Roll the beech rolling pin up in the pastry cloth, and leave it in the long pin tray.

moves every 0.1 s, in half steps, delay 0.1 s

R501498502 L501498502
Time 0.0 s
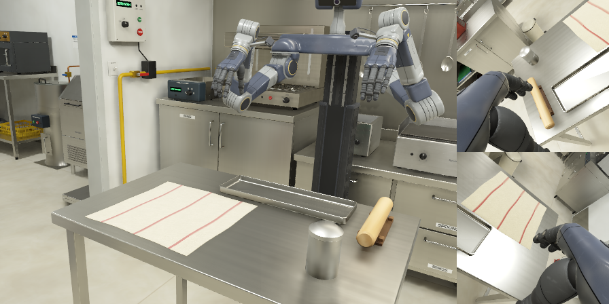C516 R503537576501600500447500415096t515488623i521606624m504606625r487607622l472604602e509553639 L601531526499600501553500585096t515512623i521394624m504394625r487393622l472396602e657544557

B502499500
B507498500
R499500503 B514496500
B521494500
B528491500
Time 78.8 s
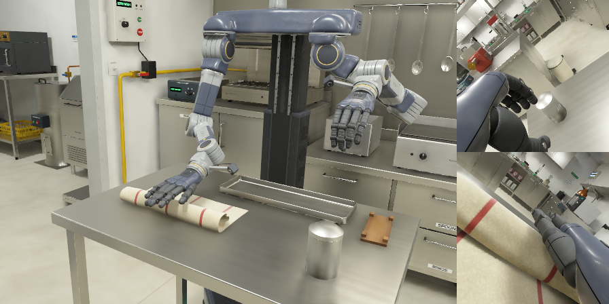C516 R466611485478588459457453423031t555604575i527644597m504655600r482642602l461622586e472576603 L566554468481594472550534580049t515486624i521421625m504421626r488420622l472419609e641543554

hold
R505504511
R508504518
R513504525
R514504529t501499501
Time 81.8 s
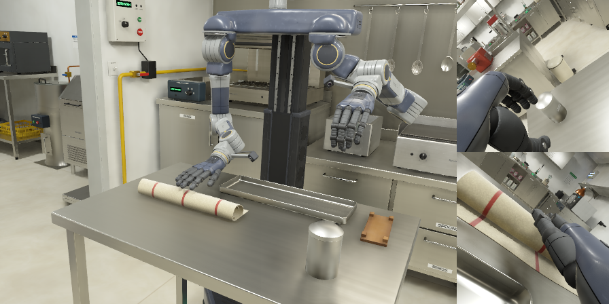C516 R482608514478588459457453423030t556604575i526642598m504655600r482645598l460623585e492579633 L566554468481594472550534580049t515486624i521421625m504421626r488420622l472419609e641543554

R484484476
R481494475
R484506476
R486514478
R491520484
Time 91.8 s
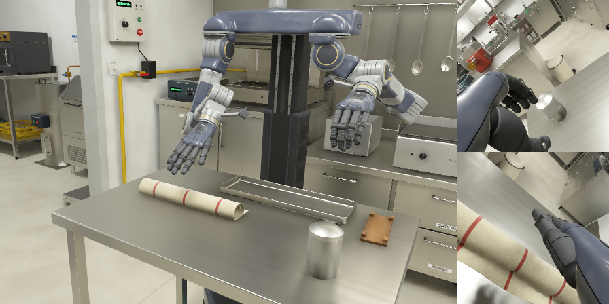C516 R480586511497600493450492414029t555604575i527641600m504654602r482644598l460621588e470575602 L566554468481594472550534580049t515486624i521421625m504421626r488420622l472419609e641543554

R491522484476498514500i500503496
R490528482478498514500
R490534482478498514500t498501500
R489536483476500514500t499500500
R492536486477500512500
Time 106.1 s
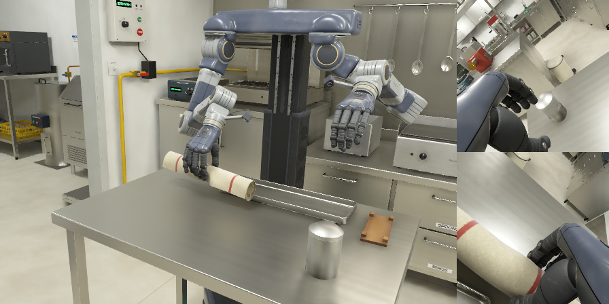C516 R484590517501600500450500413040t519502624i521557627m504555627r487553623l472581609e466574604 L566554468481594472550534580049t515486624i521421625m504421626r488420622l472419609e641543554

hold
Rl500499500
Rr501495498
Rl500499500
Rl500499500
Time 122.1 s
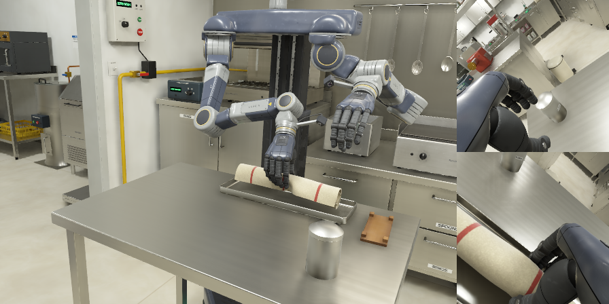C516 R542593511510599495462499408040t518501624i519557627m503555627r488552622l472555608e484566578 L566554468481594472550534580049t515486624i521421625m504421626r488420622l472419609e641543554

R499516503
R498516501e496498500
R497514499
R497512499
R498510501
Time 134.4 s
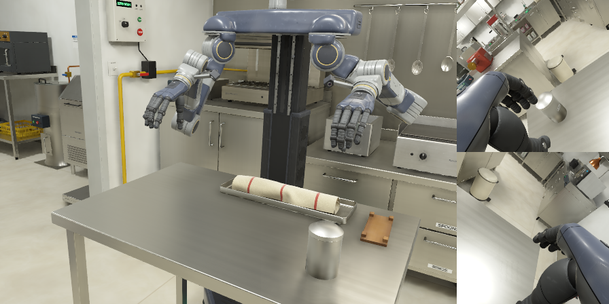C516 R455557531489598482449479416096t515488623i521606624m504606626r487607622l472603603e459573612 L566554468481594472550534580049t515486624i521421625m504421626r488420622l472419609e641543554

hold
hold
hold
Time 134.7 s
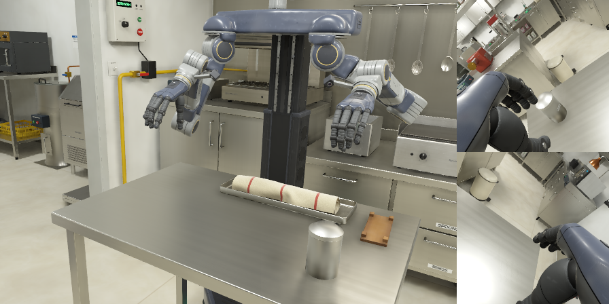C516 R455557531489598482449479416096t515488623i521606624m504606626r487607622l472603603e459573612 L566554468481594472550534580049t515486624i521421625m504421626r488420622l472419609e641543554

hold
hold
hold
hold
hold
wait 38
done
